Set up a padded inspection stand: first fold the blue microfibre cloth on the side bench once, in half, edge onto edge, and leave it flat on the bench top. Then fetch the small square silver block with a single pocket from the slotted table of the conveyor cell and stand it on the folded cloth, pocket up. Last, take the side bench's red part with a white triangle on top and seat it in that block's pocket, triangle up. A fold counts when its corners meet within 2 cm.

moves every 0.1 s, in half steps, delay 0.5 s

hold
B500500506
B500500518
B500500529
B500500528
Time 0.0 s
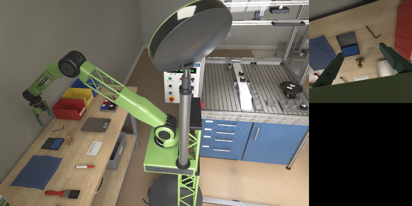C539 R275755536500600500514500599104e371631517

B500500516
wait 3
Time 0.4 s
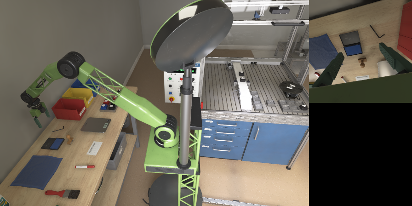C539 R273755525500600500509500600104e370631510

hold
R501508475500500500460
R502516448500502500460
R501526421500504500460
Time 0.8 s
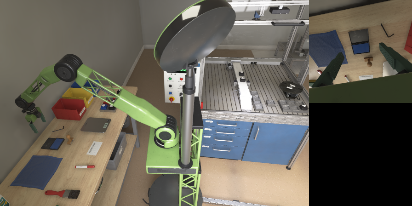C539 R272755518500600500506500600104e370631506

R503532406500504500460
R502534398500502500460
R503532393500502500465
R504534395500504500500
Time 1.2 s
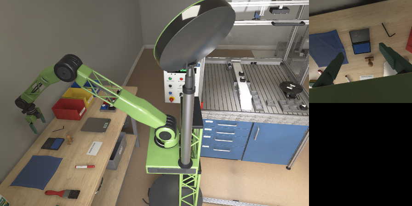C539 R272756513500600500507500600092e369631503

R504536395500504500500
R502534396500504500500
R502532396500504500500
R502532396498504501500
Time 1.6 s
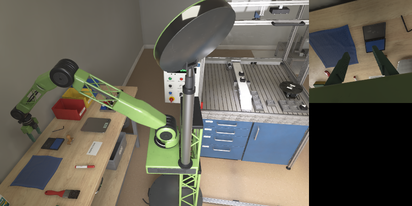C539 R273763492500600500509500600055e367633491

R504536395
R503540399500504500500
R501546400500504500500
R502552410
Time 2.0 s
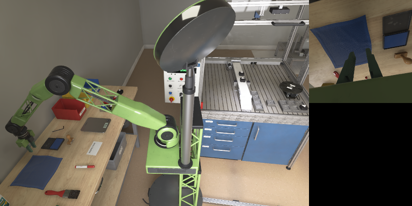C539 R273770469500600501512499599029e365637477

R503560422500502500500
R503564435
R501568446
R500558463
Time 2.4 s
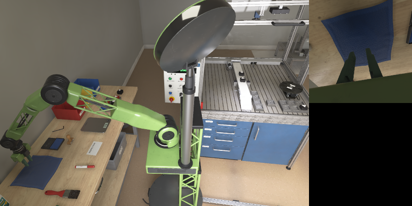C539 R274779447500600500515500599029e362643463

R501546475
R501524487
hold
hold
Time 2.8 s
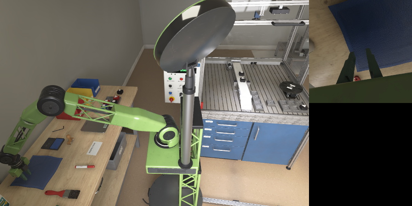C539 R275793432500600501516499599029e358652453

hold
hold
R499504502
R497508503500502500500
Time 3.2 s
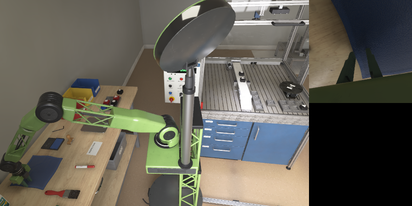C539 R275799429500600501516499599029e356657451

R495510504
R495510504
R497510503
R499510502
R498508501
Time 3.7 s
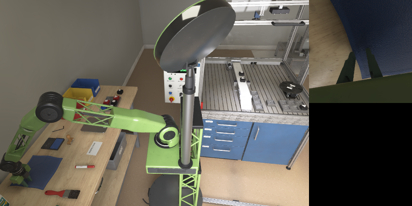C539 R274800429500600500516500599029e356657451

R500500500
hold
hold
hold
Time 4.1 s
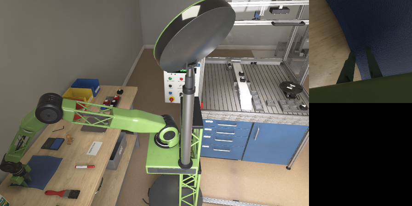C539 R274801430500600500516500599029e355659451

hold
hold
R498502501
R498504501
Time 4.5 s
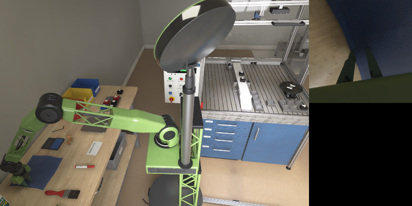C539 R274801430500600500516500599029e355659451

R500508500498498501495
hold
R500506500499500498492
R500506500
R500508500500500500494
R500508500
R499508498500500500496
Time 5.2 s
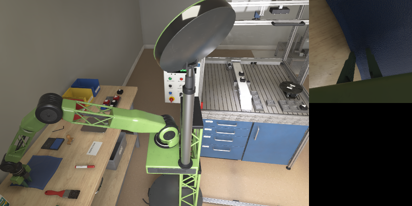C539 R273802430500600500516500599024e355659451

hold
R500506500500500500495
R500508500
hold
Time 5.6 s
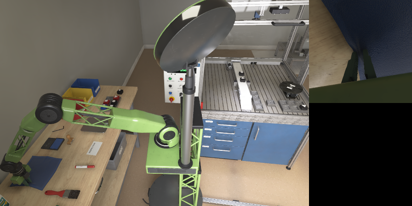C539 R273802430500600500516500599012e355660451

hold
R500508500
hold
hold
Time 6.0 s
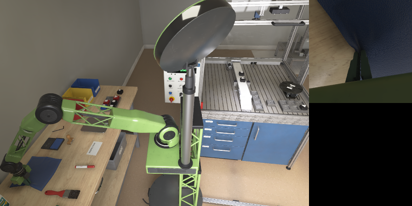C539 R273803430500600500516500599004e354660451

R501492502
R502476508
R503462520
R505456532
R507458546
R510464557
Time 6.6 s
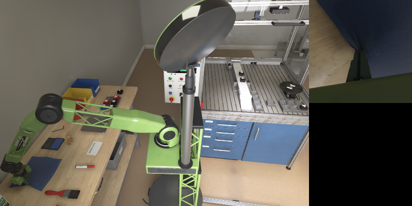C539 R273803430500600500516500599003e355659451

R511472570
R513480575
R514490579
R514500579
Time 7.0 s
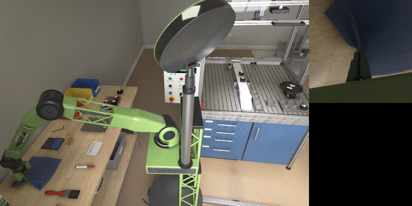C539 R274795435500600500516500599003e358652456

R513512575
R511520568
R510526557
R509534545
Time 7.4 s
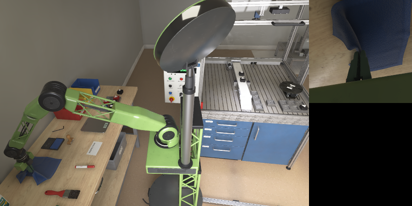C539 R277789452500600500516500599003e360646466

R504536530
R503534518
R502522508
hold
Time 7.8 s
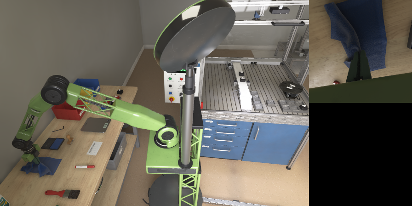C539 R279792466500600500516500599003e359646475

hold
hold
R500502500500500500524
R500500500
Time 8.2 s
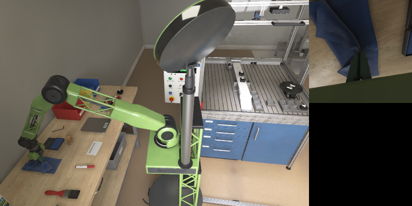C539 R280800472500600500516500599003e356649478

hold
hold
hold
hold
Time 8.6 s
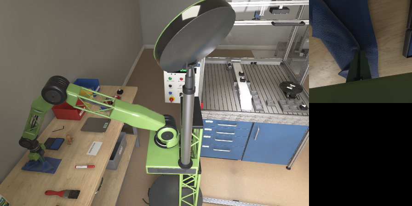C539 R280800472500600500516500599003e356649478

R499498498
R499488498
R498476494500498500500
R498468486500482500500
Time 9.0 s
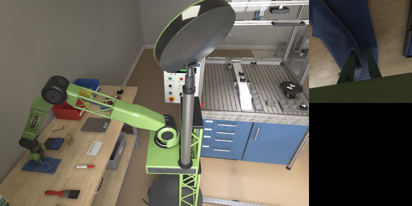C539 R280800472500600500516500599027e356649478

R495470476500464500492
R492480471500440500500
R492490471500422500500
R492498471500414500493
R492504471500414500500
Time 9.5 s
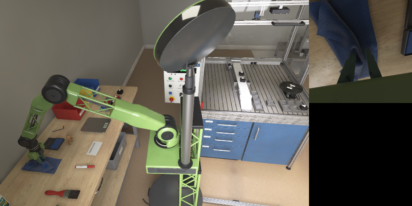C539 R280795470500600500511500599027e358647477

R494508473500412500500
R495514476500412500500
R497516482500414500500
R496520487500420500500
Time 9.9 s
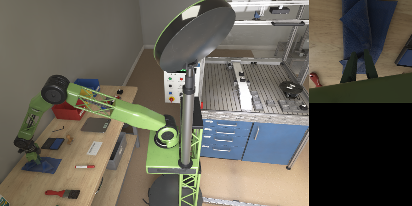C539 R278792463500600500452500588012e359646473

R498520492500438500500
R499522498500458500500
R502520506500478500500
R502516514500492500504
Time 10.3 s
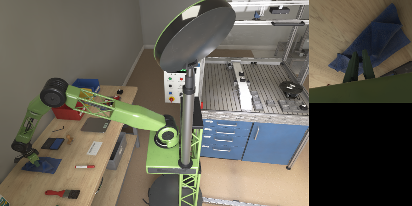C539 R278795459500600500413500549012e357649470

R504506522
R505498524500502500520
R503492518
R503492512500500500527
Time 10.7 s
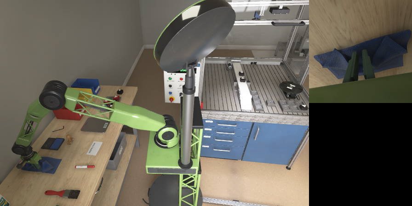C539 R277799458500600500401500516012e356652469

R502494506
R501492504500500500529
R501490502
R501488504500500500530
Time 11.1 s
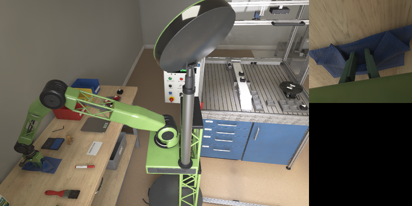C539 R278799463500600500401500516035e356651472

R500488508
R501488512500500500528
R502490516
R504492522
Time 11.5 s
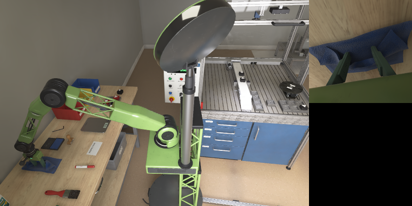C539 R278798464500600500401500516069e356650473

R504496530
R505494534
R507486531
R506472527
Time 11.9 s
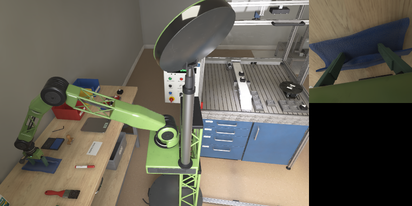C539 R279795466500600500401500516104e357648474

R503452520
R502440514
R502456506
hold
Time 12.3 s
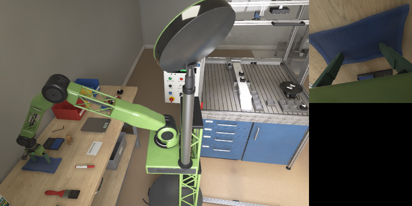C539 R280793473500600500401500516104e358646479

hold
hold
hold
hold
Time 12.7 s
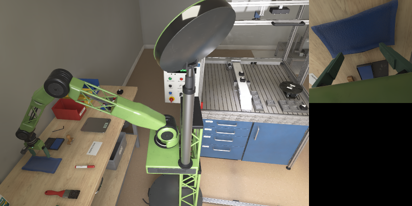C539 R280783476500600500401500516104e363639481

Re502502499
R500498500e504506501
Re508508500
Re508508500
Re509510502
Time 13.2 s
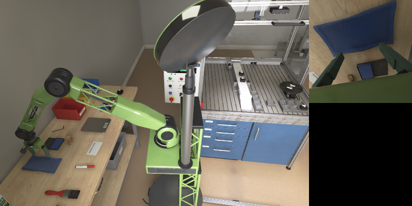C539 R280783476500600500401500516104e363639481

Re511512501
Re513516501
Re515516500
Re517518501
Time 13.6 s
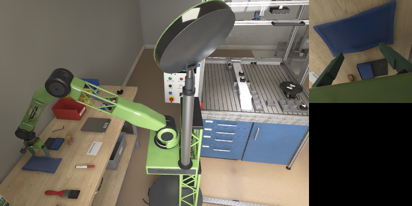C539 R280783476500600500401500516104e364641481

Re517520501
Re517522501
Re517522501
R500498500e517522501
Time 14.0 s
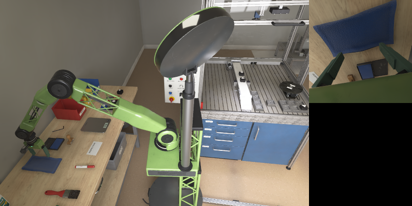C539 R280783476500600500401500516104e367644481

Re517522501
Re517522501
Re517524501
Re517526501
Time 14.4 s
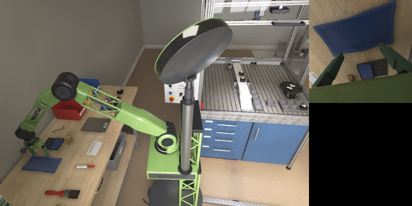C539 R280783476500600500401500516104e371648481

Re517526501
Re517526501
R500500500e517526501
Re515528500
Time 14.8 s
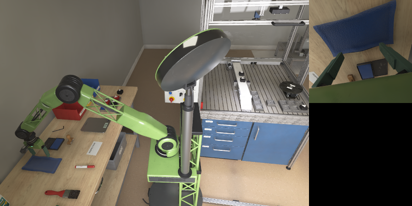C539 R280783476500600500401500516104e374653482

Re513524501
Re511522501
Re511518501
R500502500e508516500
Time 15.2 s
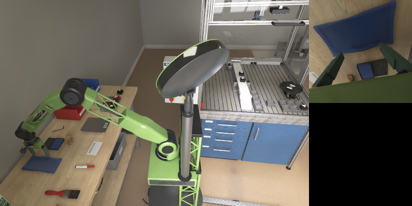C539 R280783476500600500401500516104e378658482

Re506514500
hold
Re502508499
hold
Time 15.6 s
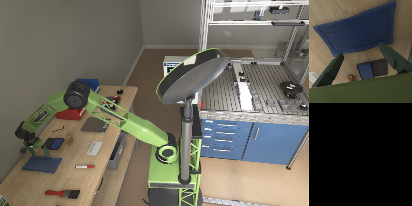C539 R280783476500600500401500516104e381663482

hold
hold
hold
R504500499500502500486
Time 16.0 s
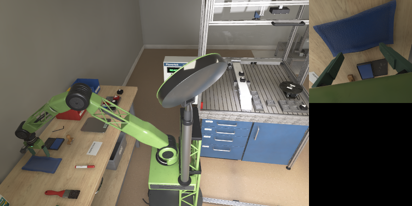C539 R280783476500600500401500516104e382665482

R521492502500510500500
R544482508500520500500
R570474514500532500500
R592474516498540501500
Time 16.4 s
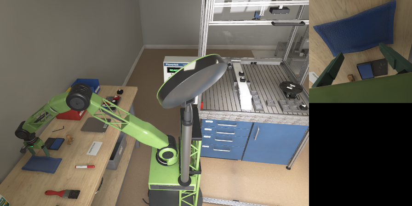C539 R280783476500600500401500516104e382666482

R602478517498542501500
R605484518500542500500
R605492518501542498500
R607494520499542498500
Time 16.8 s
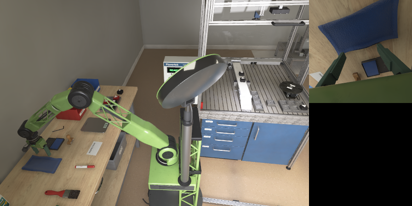C539 R289780477500600500405500530090e389659483

R607498520499540498500
R607502520500538500500
R607506520500538500500
R607504520499538498500
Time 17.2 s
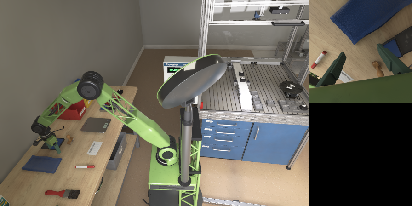C539 R311777481500600500419500558090e405646485

R607504518499538498500
R607504518501538498500
R607504520501538498500
R607506520499538498500
